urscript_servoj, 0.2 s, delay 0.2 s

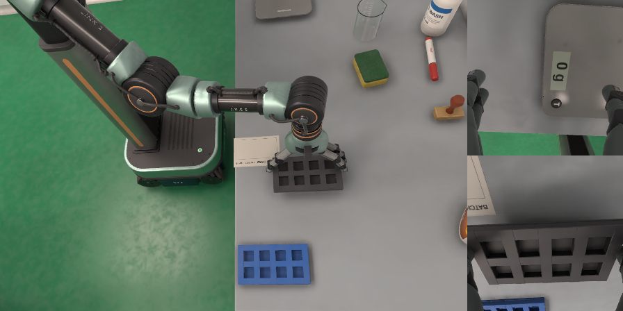R joints 35 25 61 12 -95 -13, 575 -484 890, 2 -15 -99, 100 0 2, 126, tips 0 -85 139, 12 86 139, -12 85 140. L joints 26 0 87 0 -113 90, 544 237 916, 0 0 -100, 0 -100 0, 126, tips 0 75 145, 12 -74 147, -12 -74 147. Torso joints 780. Camera 522 -800 1682, -14 41 -90, 99 0 -15
servoj([0.6066, 0.4336, 1.0671, 0.2074, -1.6595, -0.2221]) # right
rq_move(0) # right
set_thumb([0.000, -0.085, 0.139]) # right
set_index([0.012, 0.086, 0.139]) # right
set_middle([-0.012, 0.085, 0.140]) # right
servoj([0.4609, 0.0004, 1.5131, -0.0003, -1.9738, 1.5705]) # left
rq_move(0) # left
set_thumb([0.000, 0.075, 0.145]) # left
set_index([0.012, -0.074, 0.147]) # left
set_middle([-0.012, -0.074, 0.147]) # left
set_torso([0.780])

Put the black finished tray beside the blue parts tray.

servoj([0.4362, 0.6474, 1.1931, 0.4367, -1.6463, -0.2388]) # right
set_thumb([0.000, -0.065, 0.147]) # right
set_index([0.012, 0.070, 0.146]) # right
set_middle([-0.012, 0.068, 0.147]) # right
servoj([0.4615, -0.0004, 1.5122, -0.0018, -1.9729, 1.5700]) # left
